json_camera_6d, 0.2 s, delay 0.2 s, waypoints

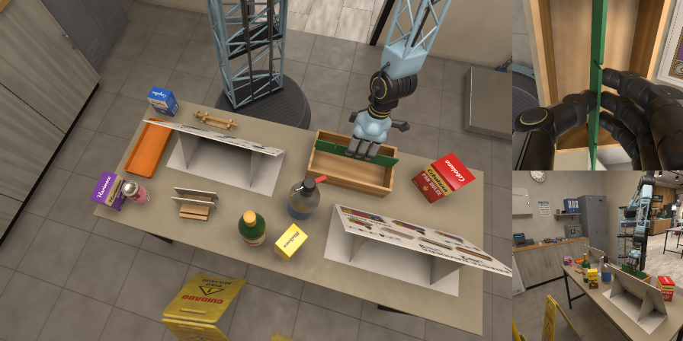R 339 -72 961, -1 52 85, -29 81 -50, 0, tips 0 -11 175, 30 10 177, 0 10 178, -30 10 177. Camera 1003, -4 -38 -92
{"arm": {"position": [0.339, -0.072, 0.961], "rotation": [0.958, 0.252, -0.140, -0.288, 0.815, -0.503], "gripper": 0.000, "thumb": [0.000, -0.011, 0.175], "index": [0.030, 0.010, 0.177], "middle": [0.000, 0.010, 0.178], "ring": [-0.030, 0.010, 0.177]}}

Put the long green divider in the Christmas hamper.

{"arm": {"position": [0.341, -0.058, 0.995], "rotation": [0.957, 0.253, -0.142, -0.290, 0.822, -0.490], "gripper": 0.000, "thumb": [0.000, 0.010, 0.164], "index": [0.030, -0.005, 0.171], "middle": [0.000, -0.003, 0.172], "ring": [-0.030, -0.007, 0.169]}}
